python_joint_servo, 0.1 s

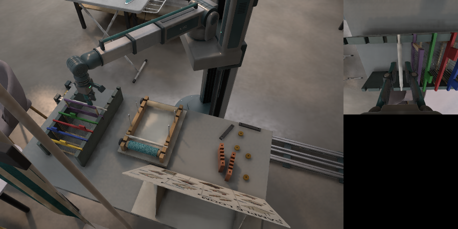R joints -27 93 142 142 0 -93 58, 716 333 161, 0 0 -100, 52 86 0, 21. Torso joints 704. Base. Camera 491 1188 1109, -13 -58 -81, -97 22 -1
arm.servo_j([-0.464, 1.630, 0.142, 0.142, -0.002, -1.626, 1.006])
arm.gripper.move(0.021)
torso.move(0.704)
base.move(0.000, 0.000, 0.000)

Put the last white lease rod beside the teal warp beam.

arm.servo_j([-0.460, 1.610, 0.142, 0.142, 0.004, -1.612, 1.011])
